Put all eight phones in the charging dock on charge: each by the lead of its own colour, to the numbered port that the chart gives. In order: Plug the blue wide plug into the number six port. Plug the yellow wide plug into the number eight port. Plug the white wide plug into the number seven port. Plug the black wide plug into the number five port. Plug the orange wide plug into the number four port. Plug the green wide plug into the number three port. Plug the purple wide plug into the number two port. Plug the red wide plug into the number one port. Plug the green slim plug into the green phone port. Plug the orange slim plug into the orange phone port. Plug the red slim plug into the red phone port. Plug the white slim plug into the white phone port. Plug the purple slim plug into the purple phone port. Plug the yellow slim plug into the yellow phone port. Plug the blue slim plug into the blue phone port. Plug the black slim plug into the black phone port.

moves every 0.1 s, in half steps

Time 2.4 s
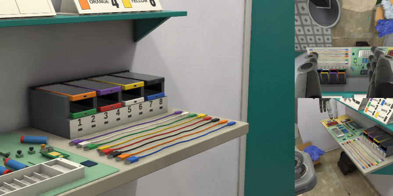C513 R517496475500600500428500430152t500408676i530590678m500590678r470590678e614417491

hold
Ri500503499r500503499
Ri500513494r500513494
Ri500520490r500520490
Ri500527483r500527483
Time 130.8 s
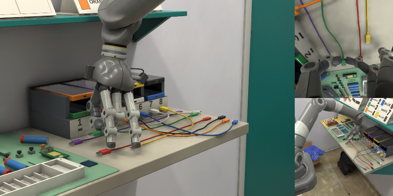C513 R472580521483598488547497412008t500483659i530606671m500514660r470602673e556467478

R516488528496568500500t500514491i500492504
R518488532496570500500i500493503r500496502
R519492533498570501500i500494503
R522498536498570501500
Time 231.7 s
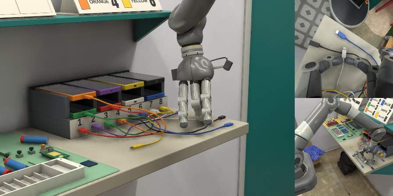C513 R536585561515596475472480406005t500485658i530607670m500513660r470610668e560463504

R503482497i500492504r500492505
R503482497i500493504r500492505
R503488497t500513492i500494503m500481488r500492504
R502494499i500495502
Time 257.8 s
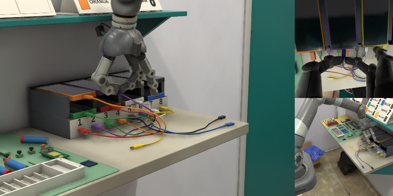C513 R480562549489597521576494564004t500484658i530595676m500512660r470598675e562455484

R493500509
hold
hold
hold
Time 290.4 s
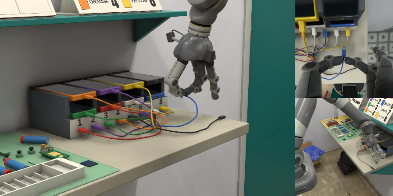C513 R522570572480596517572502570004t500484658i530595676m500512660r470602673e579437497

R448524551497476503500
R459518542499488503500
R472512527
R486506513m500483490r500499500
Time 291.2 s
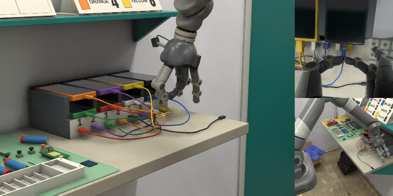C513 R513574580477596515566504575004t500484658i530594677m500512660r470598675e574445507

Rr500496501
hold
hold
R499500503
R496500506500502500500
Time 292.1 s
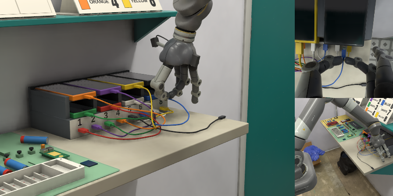C513 R513574581477596515566504575004t500484658i530594677m500512661r470595676e574446507

R491500508499502498500
R491500508
R492500506
R493498505
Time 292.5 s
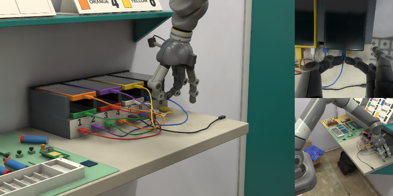C513 R511574582479597515567503574004t500484658i530594677m500512661r470595676e572447508

R492498508t500507495i500501499m500490494
R491500508t500508495m500488493
R491500508t500509494m500486492
Rt500511494m500484491
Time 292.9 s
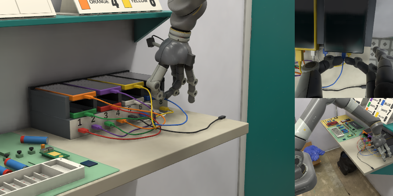C513 R510574583479597515567503574004t500485658i530594676m500512660r470595676e572448508

Rt500512492m500482489
Rr500500501
hold
hold
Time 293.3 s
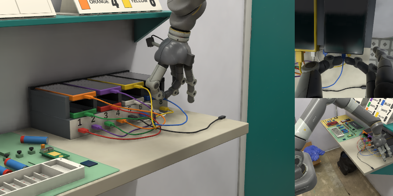C513 R510574583478596515567503574004t500485658i530595676m500512660r470595676e572448508

R500500500t500509494m500486492r500499500
R502498499t500503498m500495497
Rt500499500m500501500r500501499
R504500498t500498500m500502500
R509500492503500497500t500496500m500504500r500501500
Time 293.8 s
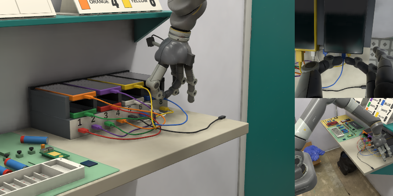C513 R510574583478596515567503574005t500484658i530595676m500513660r470595676e572448508

R515500485504500494500t500495500m500505500
R510504487503500492500i500514493m500504500r500514493
R503508497505502491500t500498500i500517491r500519489
Ri500517490r500520487
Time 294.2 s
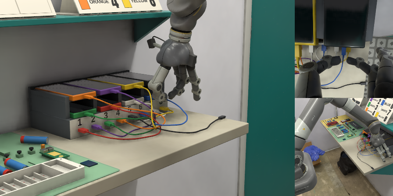C513 R513574581484597518567497574014t500480658i530606671m500517660r470607670e570449504

R498502501501500497500i500516489r500514490
Ri500513490r500510492
Rt500501500i500509493r500506495
R501500497r500503497
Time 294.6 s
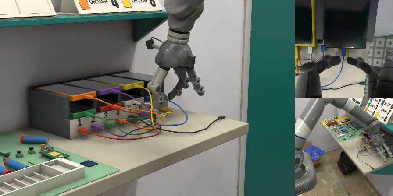C513 R512575581485597519567496574015t500479658i530622659m500518660r470621660e569449503

Ri500502498r500504496
Rt500505500m500494500r500503497
hold
Rt500505500m500494500
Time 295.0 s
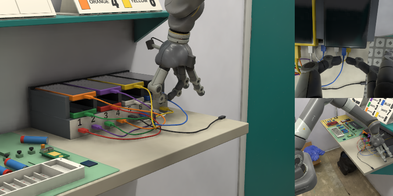C513 R512575581485597519567496574007t500483658i530621660m500514661r470621660e570449503

Rt500504500m500494500
Rt500504500m500494500
Rt500504500
R498500501t500504499m500498499
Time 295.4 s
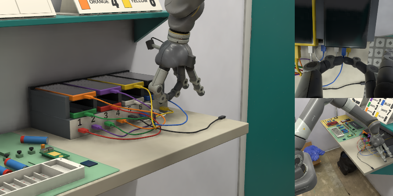C513 R512575581485597519567496574000t500487659i530620661m500508661r470621660e570449503

R495498504t500501499m500497498r500503497
R492496508i500502498m500496498r500501499
R491494510i500501499r500500499
R490496511i500500499r500500499
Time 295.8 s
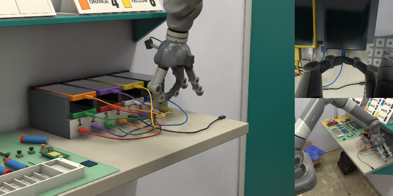C513 R512574582485597518567496574000t500487658i530619662m500508661r470619662e569450504

R486496513i500501499r500501499
R488498512t500502499
R488498514
R487498514
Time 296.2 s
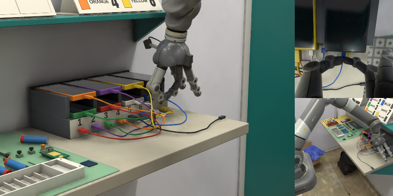C513 R511574582485597518567496574000t500486658i530616664m500508661r470616664e568451504

R486496513
R489494509
R495496504
R498496501
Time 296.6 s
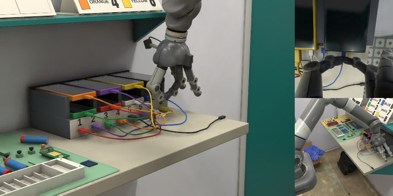C513 R511574582485597519567496574000t500487658i530617664m500508661r470616664e569450504

R498498501
hold
hold
hold
R500498500i500505496m500497498r500505496
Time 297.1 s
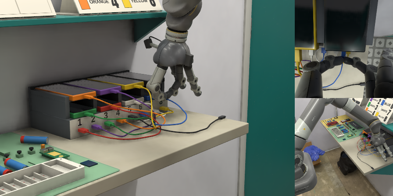C513 R511574582485597519567496574000t500486658i530617664m500508661r470616664e569450504

Rt500499499m500502499
R503498497t500497499i500505496m500506499r500505496
R507494495t500496499i500505495m500507499r500505495
R517476484m500506500r500504496
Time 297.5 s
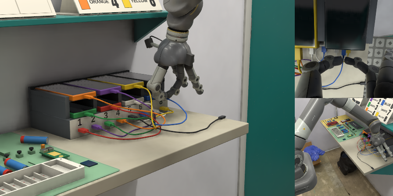C513 R512573582485597519567496574005t500484658i530621660m500512660r470621660e570449503

R528460475500504500500t500498500i500504496r500504496
R540454472500520500500i500503497r500503497
R544460477500540500500i500503497
R538482492499560498500
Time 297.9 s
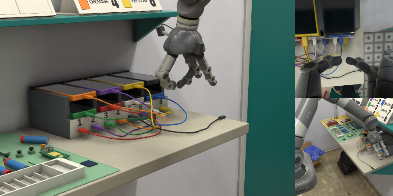C513 R520564576487597521578497562010t500483657i530620661m500516660r470620661e575441494

R529504507501574497500i500503497r500503497
R525520513503580497500i500503497
R525526513502580499500i500506495r500503497
R525530513502578499500i500507494r500503497
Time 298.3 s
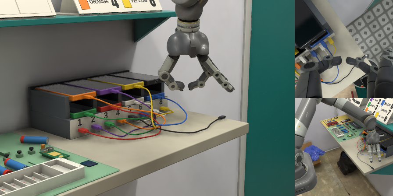C513 R527567578502597525600496507010t500482657i530618662m500516660r470618663e566450486

R526536515501574497500i500507493r500503497
R526538515501570497500i500503497r500503497
R526538515501564497500i500502498r500504496
R520530511501548497500i500503497
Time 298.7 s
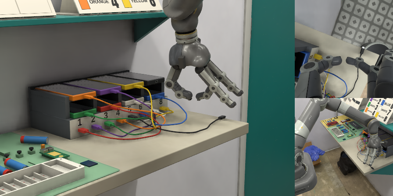C513 R533575581517596521589495454010t500482657i530622660m500516660r470615665e558463487

R511520506502532499500i500504496r500506495
R505510502502516499500
R503502501500506500500
R501500502r500505496
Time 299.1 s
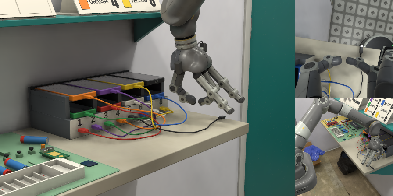C513 R534578582520596519580495440010t500482657i530622660m500516660r470618663e556466489

Rr500505496
Rr500505496
Rr500504496
Rr500503497
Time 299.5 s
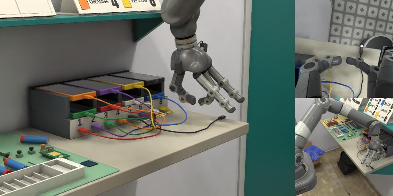C513 R534578582520596519580495440010t500482657i530622660m500516660r470623659e556466489

hold
hold
R519502489
R539506479
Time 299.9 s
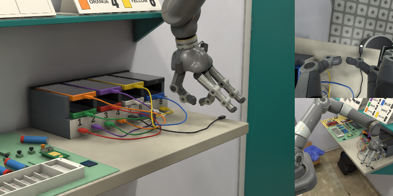C513 R536578581520596519580495440010t500482657i530622660m500516660r470624657e556465488

R555506470
R561508465
R549518472
R529524486
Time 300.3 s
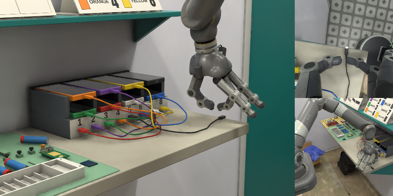C513 R548581575520596519580495441010t500482657i530622660m500516660r470625657e559461483

R511530495
R504528498
R500518500
R500510500
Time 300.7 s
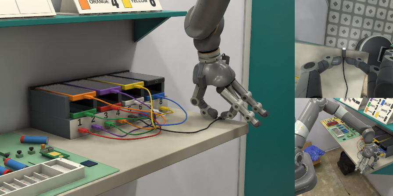C513 R549586574520596519580495440010t500482657i530622660m500516660r470625657e557463483

hold
hold
hold
R501500502t500504501i500503497m500495500
hold
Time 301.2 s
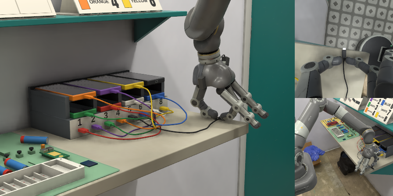C513 R549587574520596519580495441006t500484658i530621660m500513660r470625657e557463484

R501500502t500504500m500495500
Rt500499500m500499500
Rt500501498i500502498m500496497r500497503
Ri500499501r500493506
Rt500503499i500497503m500496498r500493506
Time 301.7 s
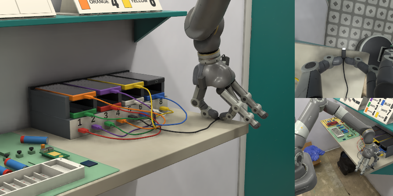C513 R549587574520596519580495441005t500484658i530619662m500512660r470622659e557463484

Ri500496503r500493506
Ri500496503r500493505
Ri500497502
R502500499t500503498i500496502m500494497r500498502
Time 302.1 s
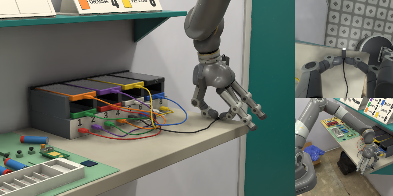C513 R549587574520596519580495441005t500485658i530615665m500513660r470613667e557463484

R502494499t500507496i500496502m500488493r500496502
R500484500500498500500t500511494i500493504m500482489r500495503
R494466496500488500500t500512493i500492505m500481488r500494504
R487450490501476502500i500492505r500492505
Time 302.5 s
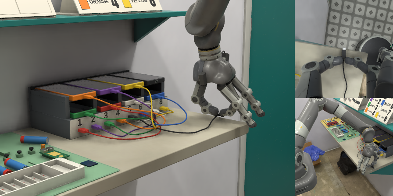C513 R549583574519596520583495444004t500485658i530607670m500512660r470608669e559461482

R481440486501458502500i500492505r500492505
R476438484501442502500i500491504
R471444484500434504500i500493503r500496502
R470454485500432504500
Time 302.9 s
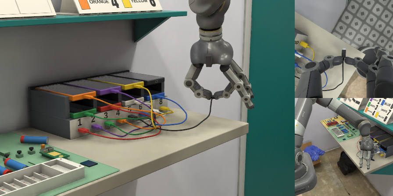C513 R543570571507596525598497482004t500485658i530597675m500512660r470600674e569447478

R467460488500432504500
R463466490500432504500i500498501r500498501
R459474500498434505500
R452482510498434505500
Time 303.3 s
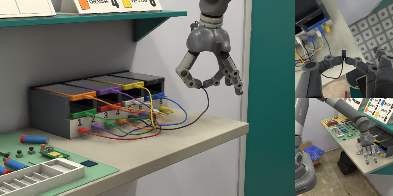C513 R535562569491597524594501534004t500485658i530595676m500512660r470598675e580435484

R442492518498438505500
R440498523497442503500
R439502535497456503500
R442504542497472503500
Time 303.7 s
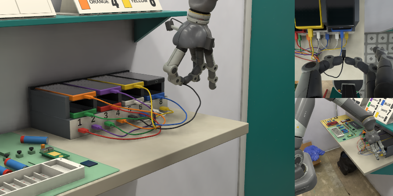C513 R521561574480597516571503570004t500485659i530594676m500512660r470598676e581436498

R454504535499486503500
R470502526
R484500513
R494500507
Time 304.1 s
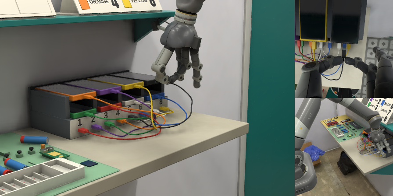C513 R514562580478596515566504575004t500485659i530594676m500512660r470598676e577441503

hold
R500500500500500500500
hold
hold
hold
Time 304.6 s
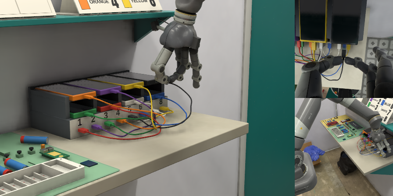C513 R513562580478596515566504575004t500485659i530594676m500512660r470598676e577441503

R497502503495500504500
R492504508492500508500
R493504509
R495502504
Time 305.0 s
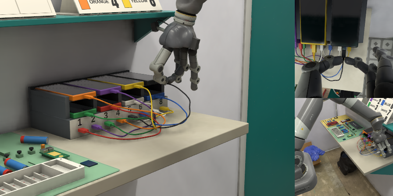C513 R512563581475596511566509575004t500485659i530594676m500512660r470598676e578442507

R494498502
R494498507
R495500509
R492500508t500513491m500481489r500499500
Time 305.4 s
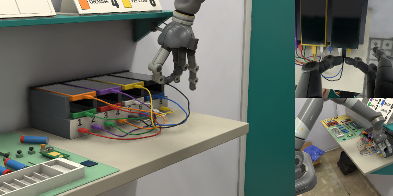C513 R511563582475596511566509575004t500485658i530594676m500512660r470597676e577442507

R491498508
R491498508
R491498508r500498501
hold
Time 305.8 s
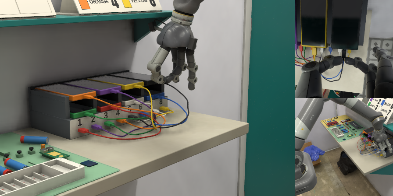C513 R510563583475596511566509575004t500485658i530594676m500512660r470596676e577443508

hold
hold
hold
R500500500t500507496m500490495
R502500499t500501500m500499500
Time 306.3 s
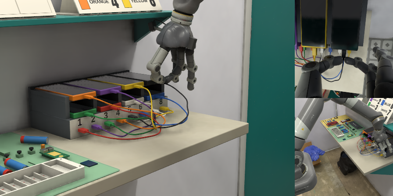C513 R510563583475596511566509575004t500485658i530594676m500512660r470595677e577443508

R504502498t500498500m500501500
R503502497t500497500m500503500
R509500490504500494500t500495500m500505500
R513500486508500488500i500513494m500505500r500513493
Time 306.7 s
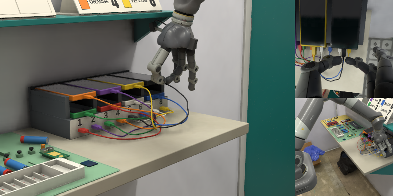C513 R511563582476596512566507575009t500482659i530594676m500515660r470594677e576442506

R508504488510502487500i500517491r500517491
R501506497508502488500i500517490r500519489
R498506501506500493500i500516489r500515489
Ri500514490r500510492
